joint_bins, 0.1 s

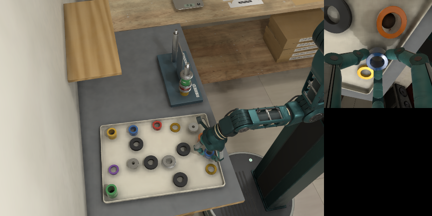R joints -3 -18 118 -8 -61 -168, 344 2 34, 0 0 -100, -99 12 0, 34, tips 0 -27 151, 21 12 151, -21 12 151. Torso joints 836. Base. Camera 645 484 1124, -12 -55 -83, -98 19 2

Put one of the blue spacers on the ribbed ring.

128 129 137 129 118 127 34 128 128 128 128 128 128 128 128 128 128 128 128 128
